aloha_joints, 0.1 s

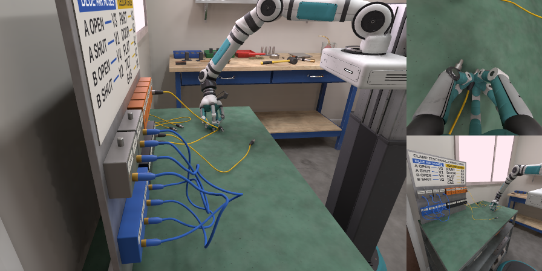R joints 25 78 67 -143 -67 140, 600 -95 20, -11 66 -75, 98 -7 -20, 7, tips 0 -11 142, 9 -3 141, 5 7 141, -5 14 143, -13 -9 143. Torso joints 849. Base. Camera 638 1001 520, 1 -90 -45, -100 -1 1
[0.432, 1.356, 1.161, -2.497, -1.172, 2.436, 0.04, 0.000, -0.011, 0.142, 0.009, -0.003, 0.141, 0.005, 0.007, 0.141, -0.005, 0.014, 0.143, -0.013, -0.009, 0.143, 0.849, 0.000, 0.000, 0.000]

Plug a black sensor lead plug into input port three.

[0.433, 1.340, 1.175, -2.498, -1.174, 2.436, 0.06, 0.000, 0.006, 0.131, -0.013, 0.004, 0.123, -0.008, -0.012, 0.123, 0.009, -0.012, 0.122, 0.013, 0.005, 0.122, 0.850, 0.000, 0.000, 0.000]
